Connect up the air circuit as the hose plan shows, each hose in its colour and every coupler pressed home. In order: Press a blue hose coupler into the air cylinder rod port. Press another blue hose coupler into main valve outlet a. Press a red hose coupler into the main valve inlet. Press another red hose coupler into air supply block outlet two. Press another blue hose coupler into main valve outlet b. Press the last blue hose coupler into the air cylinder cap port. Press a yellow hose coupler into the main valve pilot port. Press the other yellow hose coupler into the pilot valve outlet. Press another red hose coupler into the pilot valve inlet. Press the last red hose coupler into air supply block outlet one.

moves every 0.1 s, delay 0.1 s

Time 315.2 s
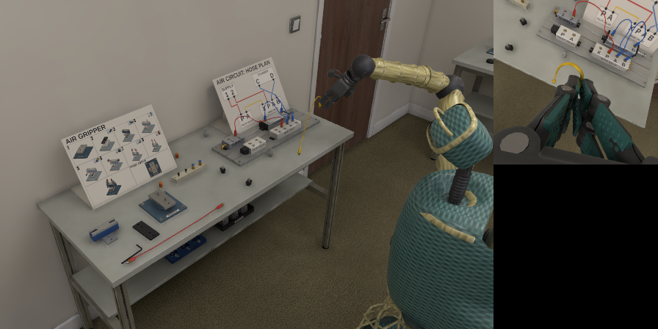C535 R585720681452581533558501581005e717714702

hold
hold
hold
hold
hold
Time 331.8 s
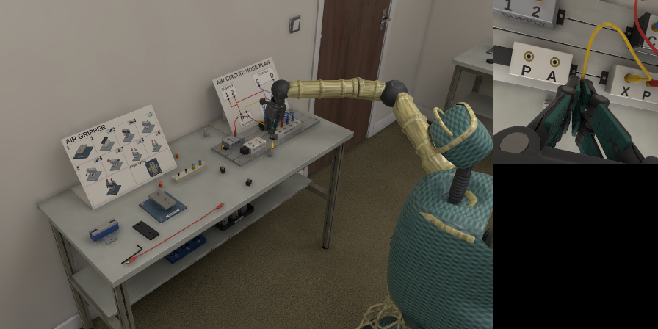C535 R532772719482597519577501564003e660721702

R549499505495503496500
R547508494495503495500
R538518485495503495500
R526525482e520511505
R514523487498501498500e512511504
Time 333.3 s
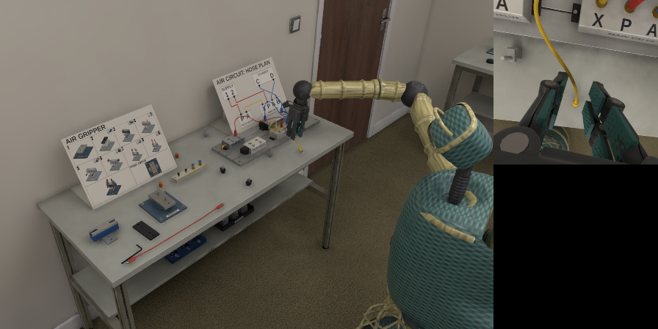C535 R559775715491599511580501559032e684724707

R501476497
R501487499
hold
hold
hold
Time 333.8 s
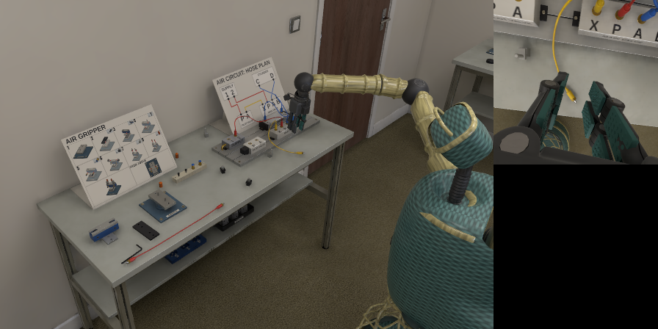C535 R559767714491599511581501559032e684721706

hold
R500499499
hold
hold
hold
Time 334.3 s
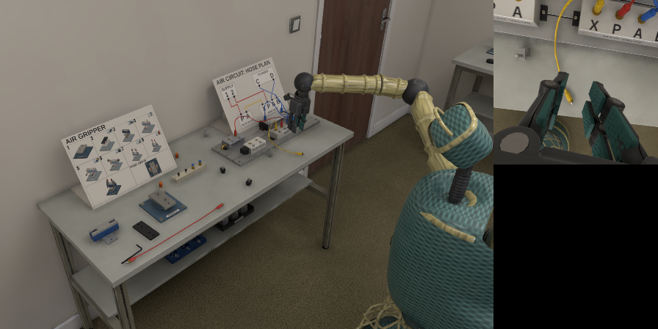C535 R559767714491599511581501559032e684721706

hold
hold
hold
hold
hold
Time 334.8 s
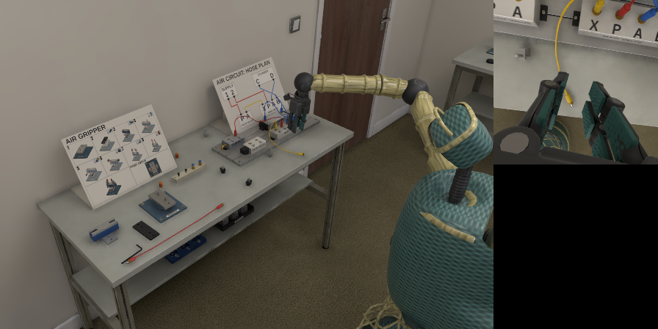C535 R559767714491599511581501559032e684721706

hold
hold
hold
hold
hold
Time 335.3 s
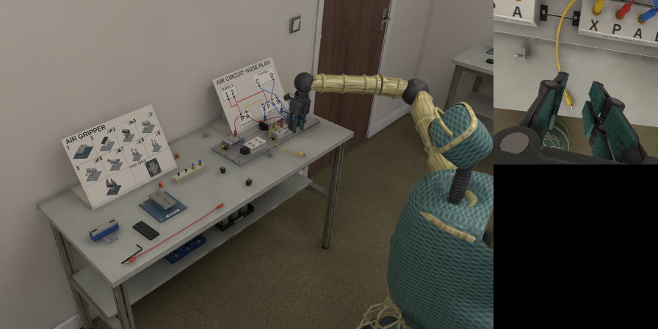C535 R559767714491599511581501559032e684721706

hold
hold
hold
hold
hold
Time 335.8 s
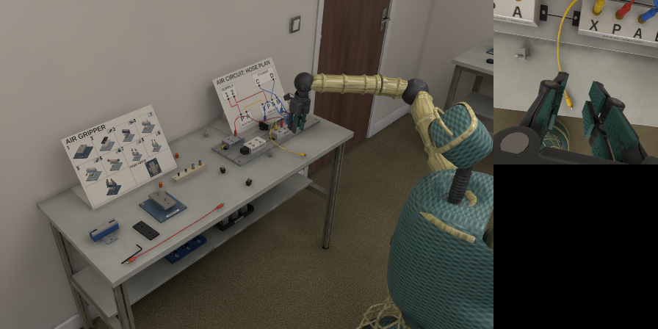C535 R559767714491599511581501559032e684721706

hold
hold
hold
hold
hold
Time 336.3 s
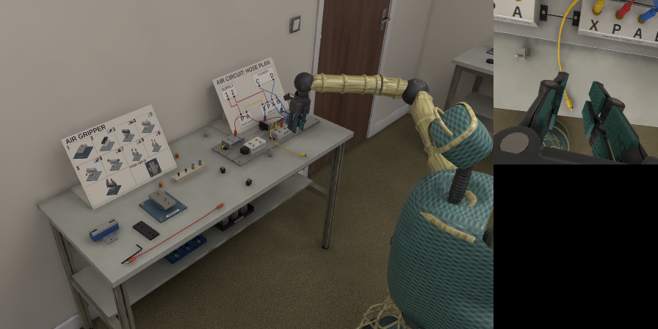C535 R559767714491599511581501559032e684721706

hold
hold
hold
hold
hold
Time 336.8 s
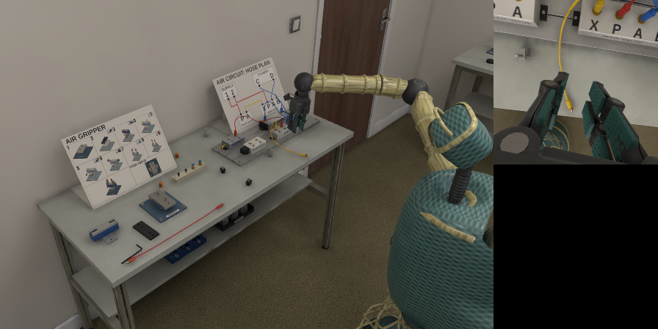C535 R559767714491599511581501559032e684721706

hold
hold
hold
hold
hold
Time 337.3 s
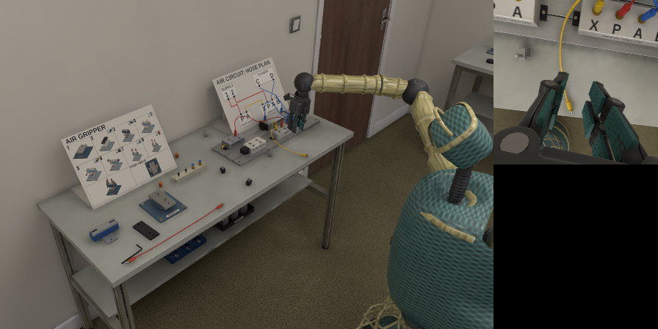C535 R559767714491599511581501559032e684721706

hold
hold
hold
hold
hold
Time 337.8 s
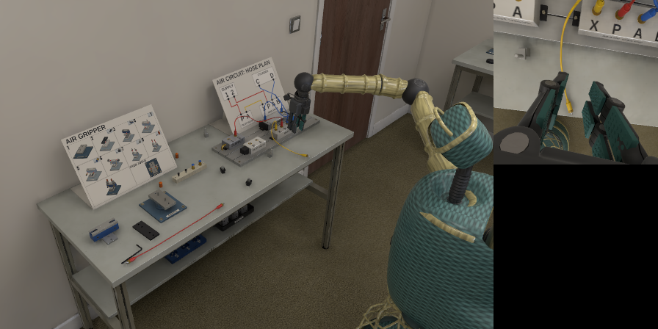C535 R559767714491599511581501559032e684721706

hold
hold
hold
hold
hold
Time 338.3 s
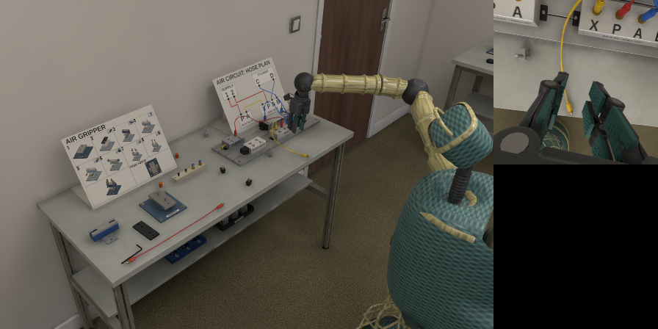C535 R559767714491599511581501559032e684721706

hold
hold
hold
hold
hold
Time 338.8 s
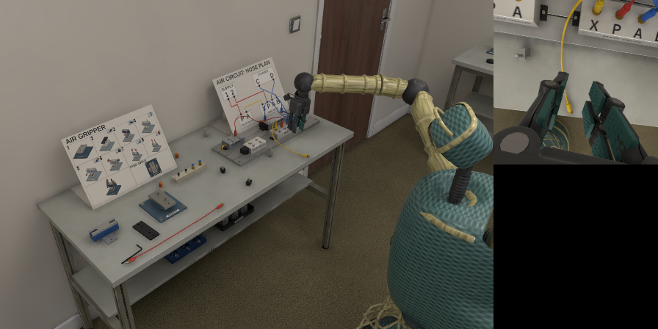C535 R559767714491599511581501559032e684721706

hold
hold
hold
hold
hold
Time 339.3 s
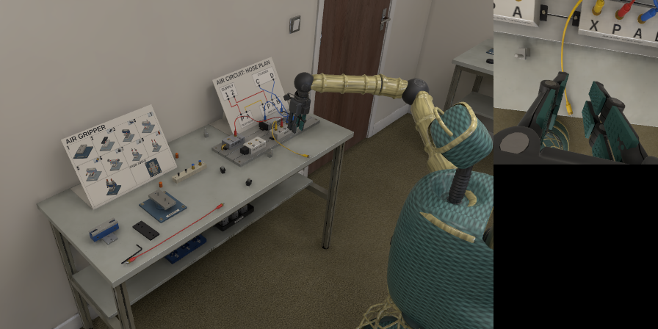C535 R559767714491599511581501559032e684721706

hold
hold
hold
hold
hold
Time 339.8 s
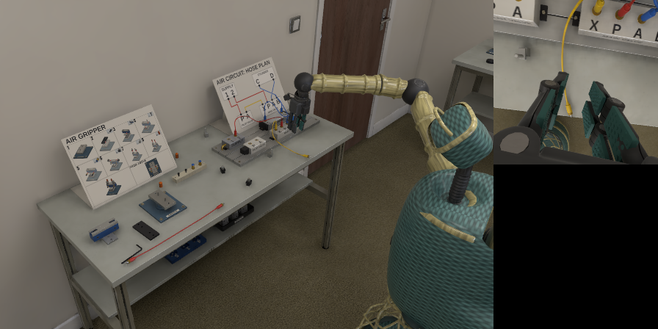C535 R559767714491599511581501559032e684721706

hold
hold
hold
hold
hold
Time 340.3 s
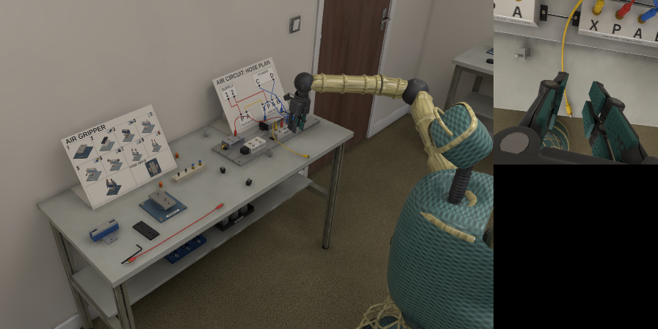C535 R559767714491599511581501559032e684721706

hold
hold
hold
hold
hold
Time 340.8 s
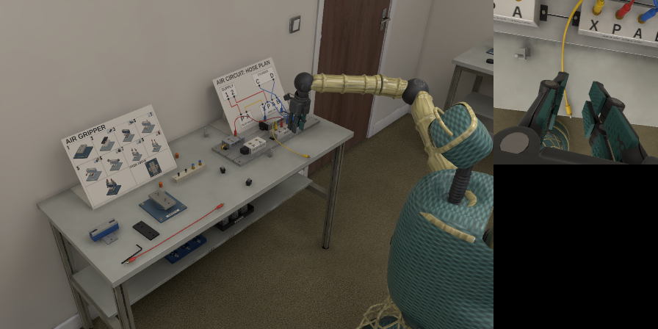C535 R559767714491599511581501559032e684721706

hold
hold
hold
hold
hold
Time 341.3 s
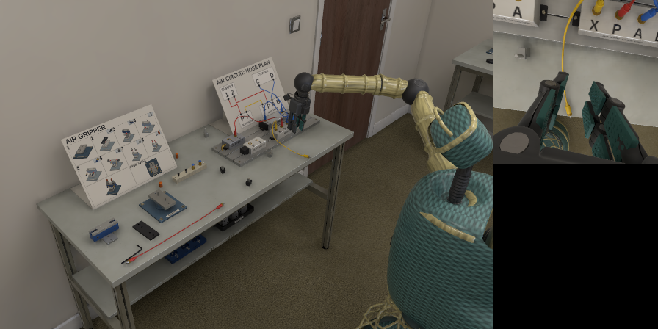C535 R559767714491599511581501559032e684721706

hold
hold
hold
hold
hold
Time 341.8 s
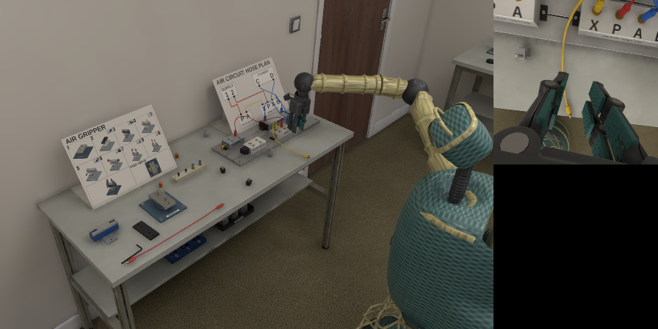C535 R559767714491599511581501559032e684721706

hold
hold
hold
hold
hold
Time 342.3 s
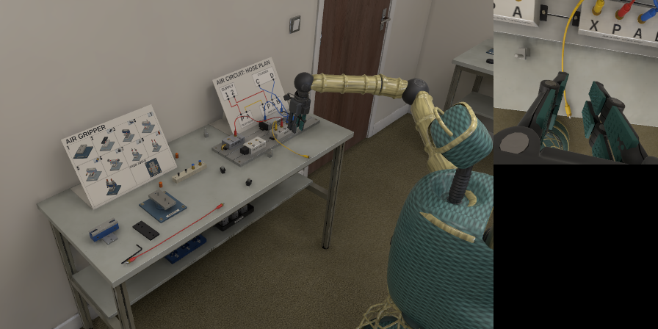C535 R559767714491599511581501559032e684721706

hold
hold
hold
hold
hold
